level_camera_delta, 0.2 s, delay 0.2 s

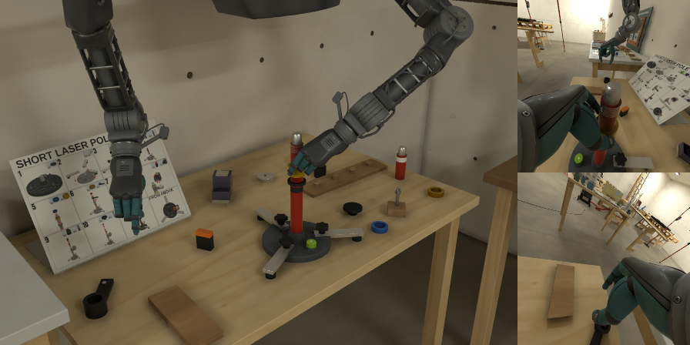R -273 592 1032, 0 100 0, 9 0 -100, 29, tips 15 16 124, 15 77 126, 6 43 74, -10 40 66. L 83 583 1265, -47 78 41, 63 -2 77, 24, tips 15 -19 124, 15 -72 125, 6 -45 63, -10 -43 55. Base. Camera 805, -1 42 91, 100 2 0

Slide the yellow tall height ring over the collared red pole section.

R500500500500500500499t500500500i500500500m500500500r500500499 L499511501500500500485t502486498i502513497m500500500r500500500 B500500500
